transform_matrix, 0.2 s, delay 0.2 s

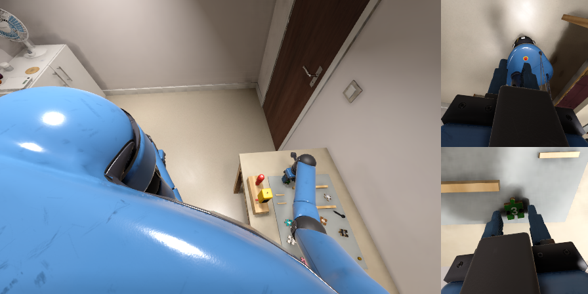R 560 -134 40, 0 0 -100, -68 74 0, 44. L 219 471 169, 0 0 -100, 64 -77 0, 26. Base. Camera 89 36 912, 45 27 -85, 52 -86 0
right matrix: -0.737 -0.676 0.003 0.560 -0.676 0.737 0.001 -0.134 -0.003 -0.002 -1.000 0.040; gripper: 0.044
left matrix: 0.767 0.641 0.001 0.219 0.641 -0.767 -0.001 0.471 0.000 0.001 -1.000 0.169; gripper: 0.026
base: 0.000 0.000 0.000

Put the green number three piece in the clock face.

right matrix: -0.737 -0.676 0.002 0.559 -0.676 0.737 0.001 -0.135 -0.002 -0.001 -1.000 0.023; gripper: 0.029
left matrix: 0.767 0.641 0.001 0.219 0.641 -0.767 0.000 0.471 0.000 0.001 -1.000 0.169
